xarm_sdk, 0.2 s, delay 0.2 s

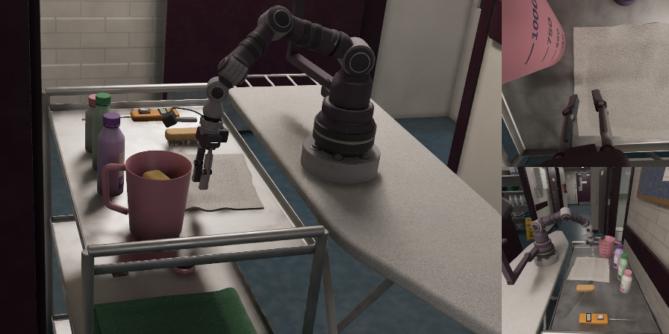R 330 55 905, 12 3 -99, 14 -99 -1, 24. Camera 759 1489 1677, -31 -84 -44, -95 30 9
arm.set_servo_cartesian([330.4, 55.2, 904.7, -179.2, -7.0, 8.2])
arm.set_gripper_position(223)

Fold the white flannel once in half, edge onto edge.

arm.set_servo_cartesian([324.5, 75.5, 898.8, -179.8, 0.0, -3.7])
